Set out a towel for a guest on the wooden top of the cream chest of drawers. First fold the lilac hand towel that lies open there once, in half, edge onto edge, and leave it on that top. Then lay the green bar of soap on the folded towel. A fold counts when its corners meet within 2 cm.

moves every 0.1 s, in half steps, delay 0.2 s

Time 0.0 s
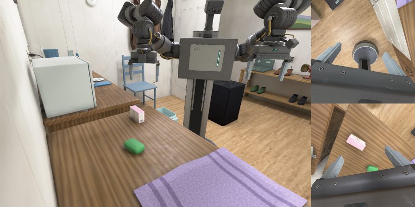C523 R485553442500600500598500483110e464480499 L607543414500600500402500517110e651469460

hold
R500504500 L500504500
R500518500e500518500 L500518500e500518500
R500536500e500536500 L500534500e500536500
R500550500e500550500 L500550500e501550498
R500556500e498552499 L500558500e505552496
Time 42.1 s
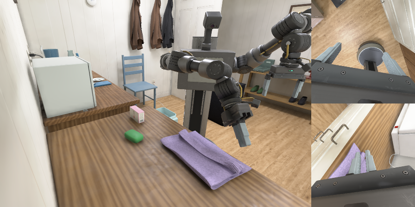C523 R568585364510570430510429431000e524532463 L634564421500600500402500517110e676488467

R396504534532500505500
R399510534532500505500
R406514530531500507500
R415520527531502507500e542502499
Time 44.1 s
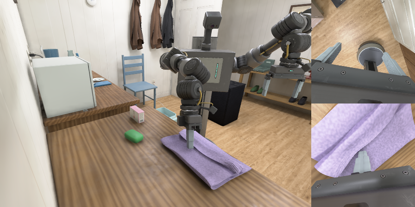C523 R535600380504595469513469406000e521530463 L634564420500600500402500517110e676488467

R546496529
R544494528
R542492527
R540488526
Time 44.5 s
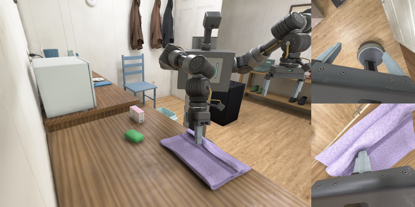C523 R543599385504595469513469406000e518526464 L634564420500600500402500517110e676488467

R535482523
R525468517
R513456510
R509450505
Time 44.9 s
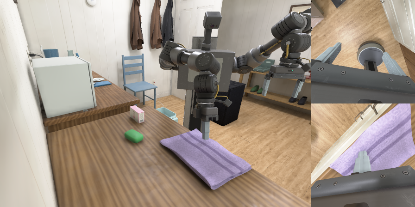C523 R550596389504595469513469406000e519523465 L634564420500600500402500517110e676488467

R507452504
R502470504
hold
hold
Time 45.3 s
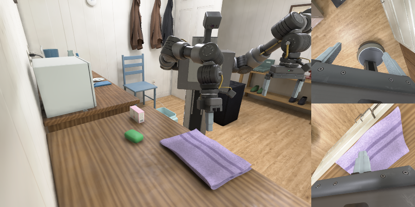C523 R552587391504595469513469406000e521518467 L634564421500600500402500517110e676488467

R500500500
hold
R490488501499502497540
R466470503500506496540
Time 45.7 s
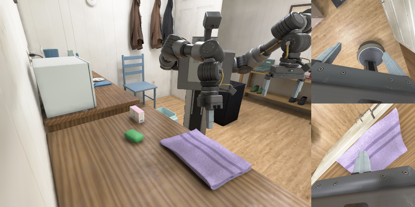C523 R552587391504595469513469406000e521518467 L634564420500600500402500517110e676488467

R437458505501512491540
R412462508502518485540
R392474511501528478540
R383488510504540470540
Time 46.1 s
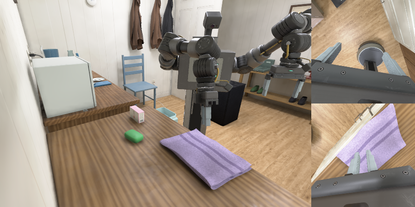C523 R544581391506595469506469405032e510514469 L634564420500600500402500517110e676488467

R380498511505544468530
R377500512507542469500
R379500513509542468500
R385500511511546465500
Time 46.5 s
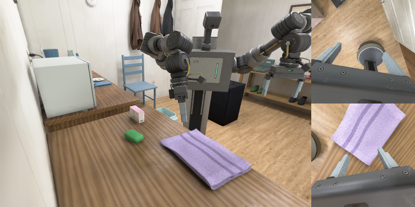C523 R520579394517593468475473407084e485516475 L634564420500600500402500517110e676488467

R385506511512544468500
R388512509511534474500
R394520510508526482500
R410524507505518487500
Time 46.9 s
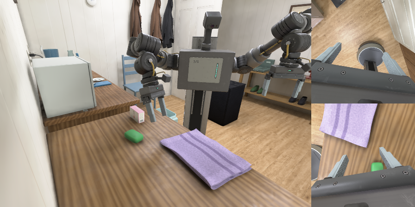C523 R497579396528591468444488418084e471522480 L634564421500600500402500517110e676488467

R426524508504514489500
R443522506503512490500
R461516503503510495500
R481508501
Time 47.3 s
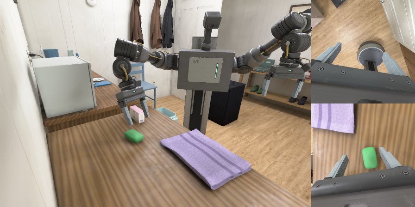C523 R480584398533589468434498425084e466526482 L634564421500600500402500517110e676488467

hold
R502500501500500500500
hold
R500504500500500500492
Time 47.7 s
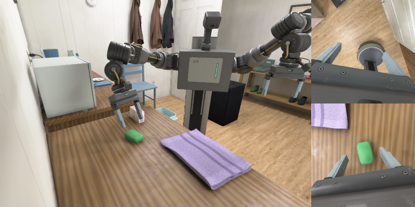C523 R476585398534588468431499427084e466526482 L634564420500600500402500517110e676488467

R499522497500498500500
R501544494
R501560494
R499560497
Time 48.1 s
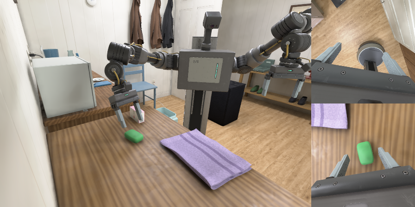C523 R476588398534588468432500427076e466529481 L634563421500600500402500517110e676488467

R498550499
R500536500
R500520500
hold
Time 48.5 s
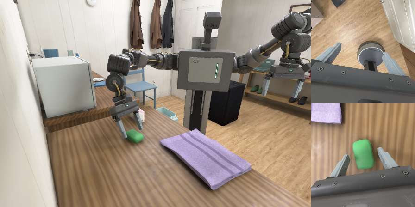C523 R476599397534588468432500427076e464535481 L634564420500600500402500517110e676488467

hold
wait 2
R500498500500500500460
R500498500500500500460
R500500500500500500460
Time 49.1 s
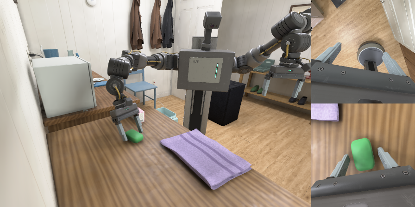C523 R476601397534588468432500427076e464536481 L634564421500600500402500517110e676488467

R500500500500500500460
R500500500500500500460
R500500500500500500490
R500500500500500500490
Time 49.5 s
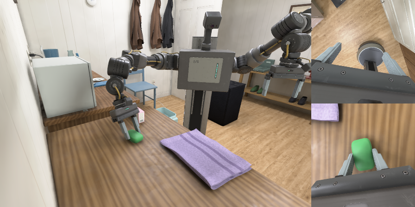C523 R476601397534588468432500427047e464536481 L634564421500600500402500517110e676488467

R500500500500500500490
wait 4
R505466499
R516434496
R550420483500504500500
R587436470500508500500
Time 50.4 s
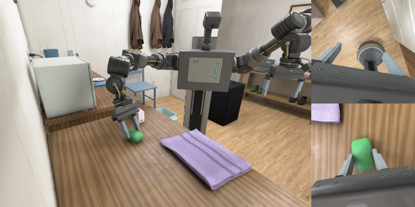C523 R477595397534588468432500427048e466532481 L634564420500600500402500517110e676488467

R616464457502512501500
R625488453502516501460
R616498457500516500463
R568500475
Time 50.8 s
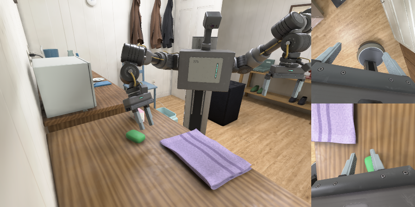C523 R497586389531589466426500432037e477527475 L634564421500600500402500517110e676488467

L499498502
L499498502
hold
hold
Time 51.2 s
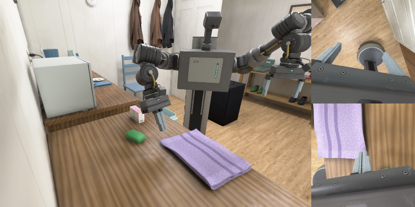C523 R506586386530589465424500435000e482528472 L634563421500600500402500517110e676488467

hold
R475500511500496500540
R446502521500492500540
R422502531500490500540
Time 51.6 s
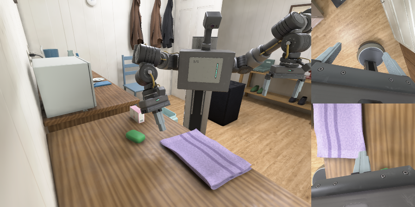C523 R505586386530589465424500435000e481528473 L634564420500600500402500517110e676488467

R418502533500490500540
R421502532500490500540
R424502530500490500540
R435502527500490500500
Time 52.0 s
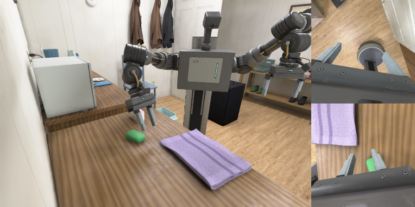C523 R489587393533589467429500430058e472528478 L634563421500600500402500517110e676488467

R450500522500492500500
R471500513
R491500504
R500500500500500500500
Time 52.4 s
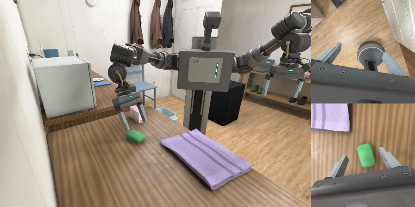C523 R479587397535588468433500426083e468527481 L634563421500600500402500517110e676488467

hold
hold
R498522499500492500493
R498542499500486500500
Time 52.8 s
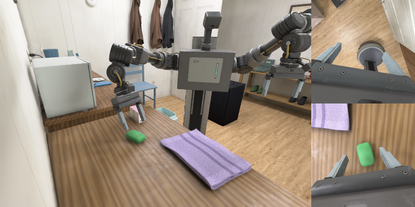C523 R479587397535588468433500426083e468527481 L634563421500600500402500517110e676488467

R498556499500488500500
R498552499
R497544501
R500532500
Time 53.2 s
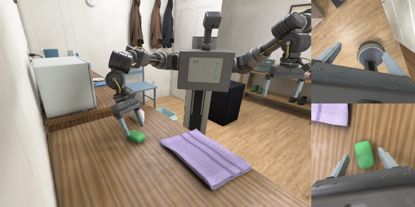C523 R478597397537588471438500421076e468532479 L634564420500600500402500517110e676488467

R500518500
hold
R500500500
hold
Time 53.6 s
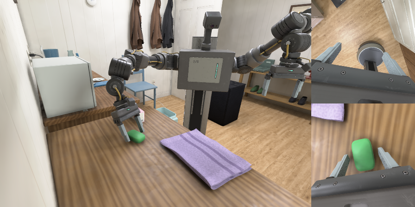C523 R478601397537588471438500421076e467535479 L634563421500600500402500517110e676488467

hold
R500500500500500500460
R500500500500500500460
R502500501500500500460
R502500501500500500460
R500500500500500500460
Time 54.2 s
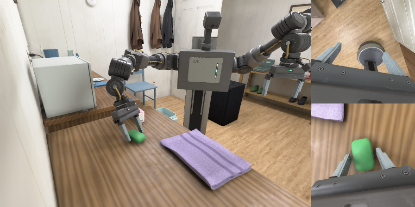C523 R478601397537588471438500422052e467535479 L634564420500600500402500517110e676488467

R500500500500500500490
R500500500500500500490
R500500500500500500490
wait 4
R504466498
R515434495
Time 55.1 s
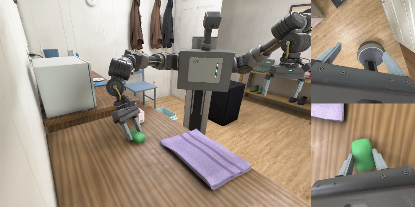C523 R478601397537588471438500422047e467535479 L634563421500600500402500517110e676488467

R550420483500506500500
R584434471502512501500
R612462459502516501500
R622484453500520500500
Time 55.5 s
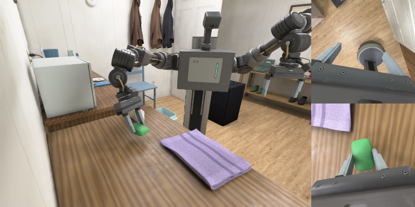C523 R489587392535589469434500425047e473528477 L634563421500600500402500517110e676488467

R627498454500522500500
R625498453500520500500
R628496452500520500500
R628500452498520499500
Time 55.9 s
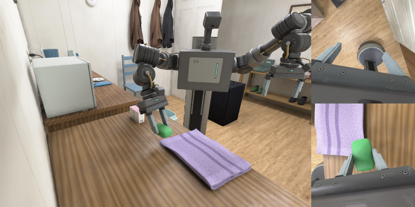C523 R511586384531589466425500434047e487527470 L634563420500600500402500517110e676488467

R619508456497522501500
R604518461497520501500
R577536471498514499500
R551550481
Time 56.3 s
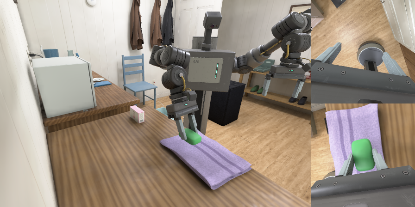C523 R535588375525589461416500445047e511530464 L634564420500600500402500517110e676488467

R521552492e525538494
R505542496e509530496
R498522499e499516497
Re496504500
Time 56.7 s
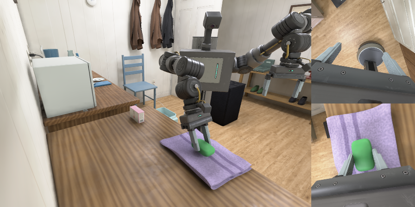C523 R541598372525588460415500447047e518537462 L634564420500600500402500517110e676488467

hold
hold
hold
R500500500500500500529
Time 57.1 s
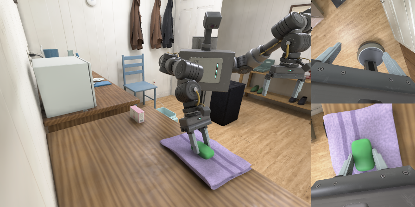C523 R542599372525588460415500447047e518537462 L634564420500600500402500517110e676488467

hold
hold
hold
hold
hold
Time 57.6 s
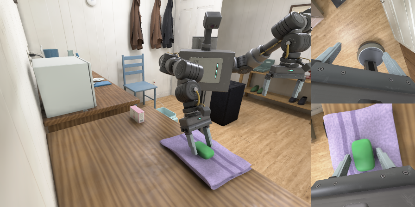C523 R542599372525588460415500447076e518537462 L634564420500600500402500517110e676488467

R496486507
R490458517
R484430532
R482414550
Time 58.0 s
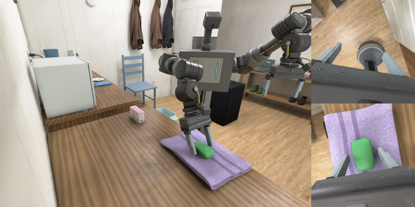C523 R541596373525588460415500447076e514535463 L634564420500600500402500517110e676488467

R483412564
R487420574e408448534
R491436571e426446535
R493448563e442448536 L500500500
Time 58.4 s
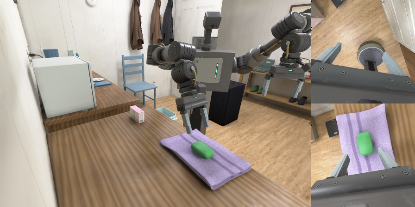C523 R538579385525588459415500447076e496525468 L634563421500600500402500517110e676488467

R494466545
R499484522
hold
hold
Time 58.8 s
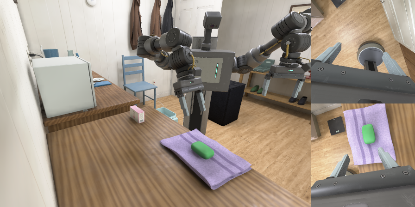C523 R537571394525588459415500447076e487518473 L634563421500600500402500517110e676488467

hold
R499500502
hold
hold
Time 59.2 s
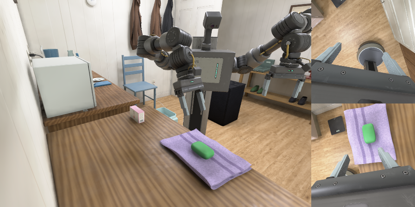C523 R537571394525588460415500447076e488518473 L634563421500600500402500517110e676488467

hold
hold
hold
hold
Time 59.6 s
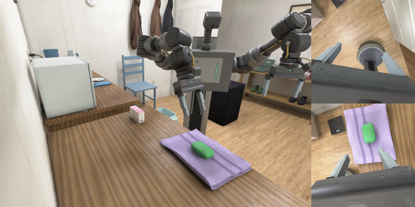C523 R537571394525588460415500447076e487518473 L634564420500600500402500517110e676488467

hold
hold
hold
hold
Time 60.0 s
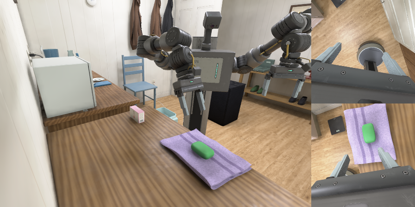C523 R537571394525588460415500447076e487518473 L634564420500600500402500517110e676488467

done
